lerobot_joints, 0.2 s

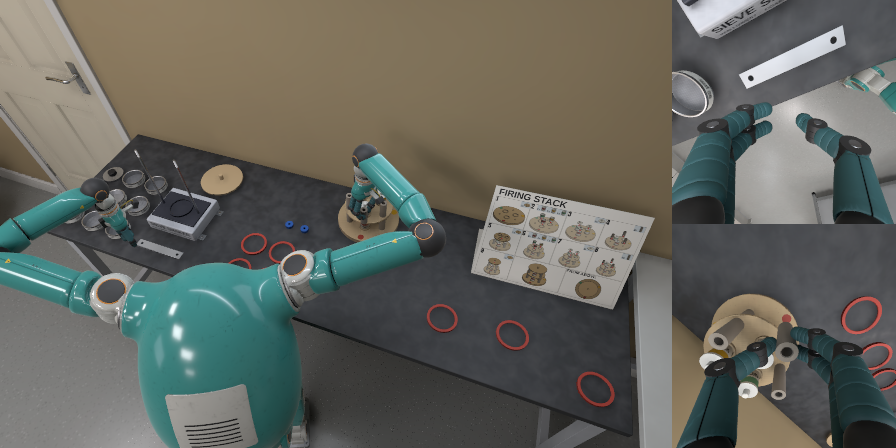R joints 115 121 -75 118 110 -93 -95, 379 -442 166, 0 0 -100, -51 86 0, 14, tips 0 -16 146, 12 15 147, -12 16 146. L joints 128 102 -92 124 -75 85 -97, 422 328 118, 0 0 -100, -81 -59 0, 26, tips 0 22 145, 12 -21 147, -12 -21 146. Torso joints 341. Base. Camera -484 -294 1200, 62 -4 -78, -12 -99 -5
{"right_j1.pos": 115.1, "right_j2.pos": 120.6, "right_j3.pos": -75.2, "right_j4.pos": 118.1, "right_j5.pos": 109.8, "right_j6.pos": -92.9, "right_j7.pos": -95.3, "right_grip.pos": 11, "right_thumb_x.pos": 0.0, "right_thumb_y.pos": -15.5, "right_thumb_z.pos": 145.6, "right_index_x.pos": 11.5, "right_index_y.pos": 15.2, "right_index_z.pos": 146.9, "right_middle_x.pos": -11.5, "right_middle_y.pos": 15.8, "right_middle_z.pos": 146.4, "left_j1.pos": 128.1, "left_j2.pos": 102.2, "left_j3.pos": -91.6, "left_j4.pos": 123.6, "left_j5.pos": -75.2, "left_j6.pos": 84.8, "left_j7.pos": -96.7, "left_grip.pos": 20, "left_thumb_x.pos": 0.0, "left_thumb_y.pos": 22.0, "left_thumb_z.pos": 145.5, "left_index_x.pos": 11.5, "left_index_y.pos": -20.9, "left_index_z.pos": 146.5, "left_middle_x.pos": -11.5, "left_middle_y.pos": -20.6, "left_middle_z.pos": 146.4, "t1.pos": 340.9, "forward.pos": 0.0, "left.pos": 0.0, "turn_left.pos": 0.0}

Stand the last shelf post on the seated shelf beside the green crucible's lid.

{"right_j1.pos": 115.6, "right_j2.pos": 117.9, "right_j3.pos": -72.2, "right_j4.pos": 113.4, "right_j5.pos": 110.4, "right_j6.pos": -96.8, "right_j7.pos": -87.6, "right_grip.pos": 0, "right_thumb_x.pos": 0.0, "right_thumb_y.pos": -11.5, "right_thumb_z.pos": 144.4, "right_index_x.pos": 11.5, "right_index_y.pos": 12.8, "right_index_z.pos": 146.2, "right_middle_x.pos": -11.5, "right_middle_y.pos": 12.4, "right_middle_z.pos": 145.3, "left_j1.pos": 128.1, "left_j2.pos": 102.1, "left_j3.pos": -91.6, "left_j4.pos": 123.6, "left_j5.pos": -75.2, "left_j6.pos": 84.7, "left_j7.pos": -96.7, "left_grip.pos": 20, "left_thumb_x.pos": 0.0, "left_thumb_y.pos": 21.9, "left_thumb_z.pos": 145.5, "left_index_x.pos": 11.5, "left_index_y.pos": -20.8, "left_index_z.pos": 146.6, "left_middle_x.pos": -11.5, "left_middle_y.pos": -20.5, "left_middle_z.pos": 146.4, "t1.pos": 340.9, "forward.pos": -0.1, "left.pos": -0.2, "turn_left.pos": 0.0}
